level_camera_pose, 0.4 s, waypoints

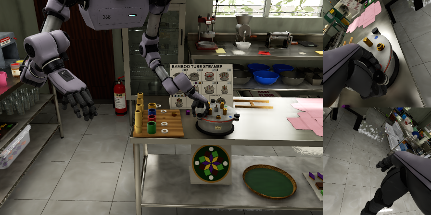R -265 392 812, 0 100 0, 89 0 -45, 96, tips 15 -12 123, 26 105 124, 5 106 125, -16 106 122, -40 102 103. L 210 689 1378, -1 100 -1, -97 -1 -26, 40, tips 15 -19 124, 23 -74 125, 5 -74 126, -11 -40 66, -27 -37 59. Base. Camera 806, 0 43 90, 100 0 0
R434598453500600500589500455096t500500500i500500500m500500500r500500500l500500500 L553672595499600499403499474040t500500500i500500500m500500500r500500500l500500500 B500500500

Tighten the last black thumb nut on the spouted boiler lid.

L553672594499600500461499408040
